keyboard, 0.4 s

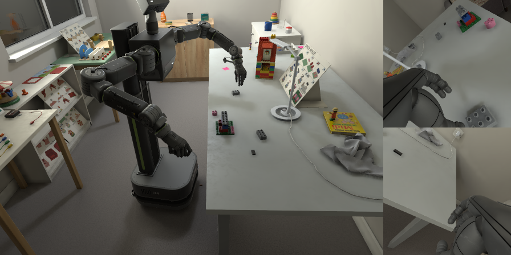R -83 649 787, 1 100 -1, 93 -1 -37, 18, tips 14 18 90, 14 60 91, 5 36 62, -8 34 55, -18 33 50. L 265 698 1570, 0 100 -1, -23 0 97, 49, tips 13 -9 105, 20 -70 106, 5 -70 105, -8 -34 56, -18 -33 50. Base. Camera 1527, -3 55 84, 100 6 0

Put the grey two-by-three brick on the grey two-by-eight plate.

R> x1 L> d1 f6 w7 e2
